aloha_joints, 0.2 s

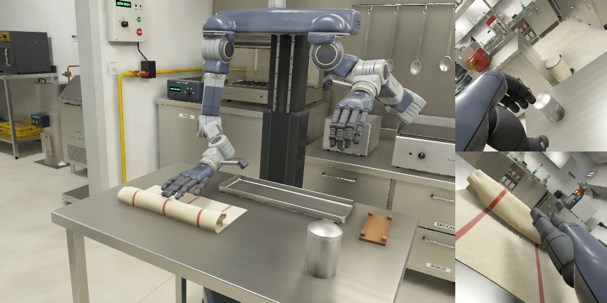R joints 3 8 -46 80 -52 -43 68, 525 4 -11, 47 2 -88, 88 4 47, 30, tips 55 104 75, 26 142 98, 4 155 100, -17 143 100, -39 122 86. L joints 106 60 -83 121 58 -54 10, 438 379 225, 34 0 -94, -94 0 -34, 49, tips 15 -14 124, 21 -79 125, 4 -79 126, -12 -80 122, -28 -81 109. Torso joints 650. Base. Camera 1314 612 448, -82 -51 -28, -53 85 3
[1.856, 1.047, -1.442, 2.115, 1.015, -0.950, 0.169, 0.51, 0.015, -0.014, 0.124, 0.021, -0.079, 0.125, 0.004, -0.079, 0.126, -0.012, -0.080, 0.122, -0.028, -0.081, 0.109, 0.056, 0.139, -0.810, 1.399, -0.906, -0.754, 1.190, 0.31, 0.055, 0.104, 0.075, 0.026, 0.142, 0.098, 0.004, 0.155, 0.100, -0.017, 0.143, 0.100, -0.039, 0.122, 0.086, 0.650, 0.000, 0.000, 0.000]

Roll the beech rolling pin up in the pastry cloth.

[1.858, 1.047, -1.442, 2.115, 1.016, -0.950, 0.168, 0.51, 0.015, -0.014, 0.124, 0.021, -0.079, 0.125, 0.004, -0.079, 0.126, -0.013, -0.080, 0.122, -0.027, -0.081, 0.109, 0.050, 0.179, -0.803, 1.415, -0.835, -0.779, 1.135, 0.31, 0.056, 0.104, 0.075, 0.027, 0.143, 0.097, 0.004, 0.155, 0.100, -0.018, 0.144, 0.098, -0.039, 0.122, 0.086, 0.650, 0.000, 0.000, 0.000]
